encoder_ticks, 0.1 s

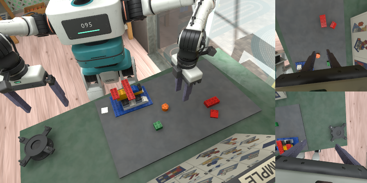R joints 121 29 -103 82 -64 96 -129, 495 -154 237, 0 0 -100, 0 -100 0, 128. L joints 125 59 -123 97 107 -86 136, 462 356 133, 0 -1 -100, 97 25 0, 48. Torso joints 348. Base. Camera 895 177 718, -64 0 -77, 13 99 -10
3422,2378,877,2976,1319,3146,581,128,3474,2723,649,3147,3270,1064,3595,48,348,0,0,2048

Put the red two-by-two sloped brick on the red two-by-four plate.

3421,2377,877,2975,1319,3146,581,128,3441,2729,634,3035,3255,1072,3724,48,348,0,0,2048
